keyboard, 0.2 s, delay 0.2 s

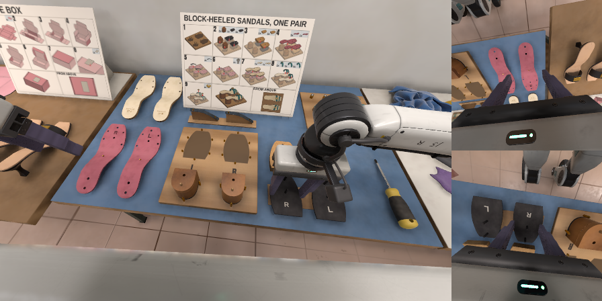R 163 439 178, 0 100 0, -99 0 11, 67. L -385 319 233, 3 96 27, -99 0 11, 85. Head 3 55. Camera 468, 0 82 58, 100 0 0

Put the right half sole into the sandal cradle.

R> x6
